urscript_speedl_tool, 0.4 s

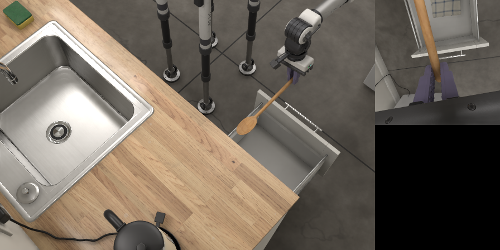R 302 1340 795, 8 98 -16, -71 17 68, 11. Camera 2177, -4 90 42, 100 4 0

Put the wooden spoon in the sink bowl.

speedl(in_tool([0.006, -0.017, -0.096, 0.00, 0.00, 0.00]), a=5)
rq_move(255)
